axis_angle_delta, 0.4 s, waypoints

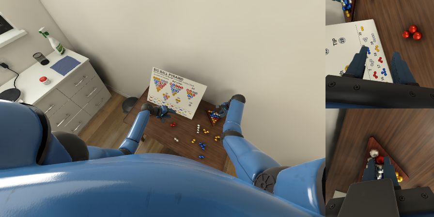R 561 -390 52, 2 3 -100, -93 -35 -3, 18. L 484 1 97, 25 -71 -65, -36 55 -75, 49. Base. Head 9 62. Camera 95 9 903, 47 7 -88, 15 -99 0

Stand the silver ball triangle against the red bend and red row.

right position: 0.0 0.0 -0.4; rotation: 0.76 -0.34 -0.56 0.1; gripper: 3.3
left position: 0.0 0.0 0.0
base: 0.0 0.0 0.0
